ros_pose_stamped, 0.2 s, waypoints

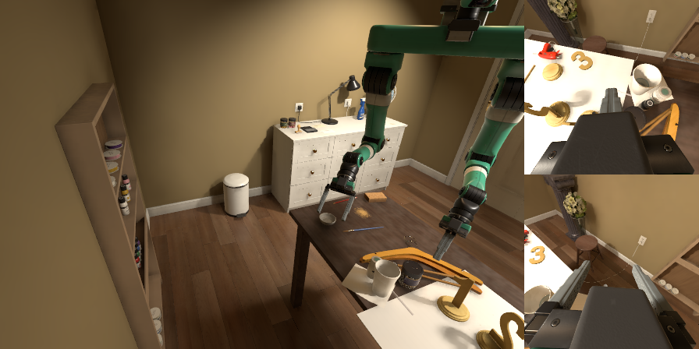R 325 -215 1054, 84 0 -54, 0 -100 0, 80. L 250 141 971, 67 -21 -71, -29 -96 0, 0. Base. Camera 1119 -35 1638, -75 -45 -48, -52 85 2
right_pose: {position: {x: 0.3247, y: -0.2146, z: 1.0540}, orientation: {x: -0.878, y: 0.000, z: -0.478, w: 0.000}}
right_gripper: {position: 0.0800}
left_pose: {position: {x: 0.2500, y: 0.1412, z: 0.9714}, orientation: {x: 0.915, y: -0.135, z: 0.376, w: 0.058}}
left_gripper: {position: 0.0000}
base: {forward: 0.0000, left: 0.0000, turn_left: 0.000}

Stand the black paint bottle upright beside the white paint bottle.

right_pose: {position: {x: 0.3248, y: -0.2145, z: 1.0540}, orientation: {x: -0.878, y: 0.000, z: -0.478, w: 0.001}}
left_pose: {position: {x: 0.2491, y: 0.1397, z: 0.9702}, orientation: {x: 0.913, y: -0.144, z: 0.376, w: 0.061}}
left_gripper: {position: 0.0003}
base: {forward: 0.0000, left: -0.0003, turn_left: 0.000}
